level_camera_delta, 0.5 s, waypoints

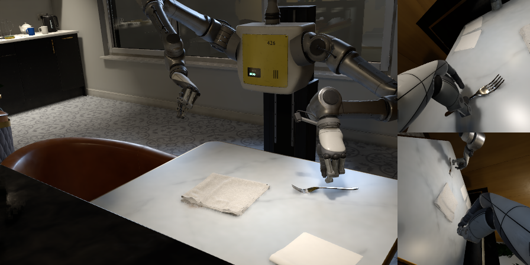R -82 399 1336, -35 78 -51, 75 -9 -65, 0, tips 17 41 133, 20 54 135, 7 48 74, -11 45 65. L 342 548 1092, -2 100 -1, 2 1 100, 11, tips 17 -32 122, 18 -70 123, 7 -47 80, -11 -43 71. Camera 588, -2 33 94, 100 6 0

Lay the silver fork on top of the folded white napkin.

R500500500t501504500i500503500m500500500r500500500 L501533502500500500501t500500500m500500500r500500499
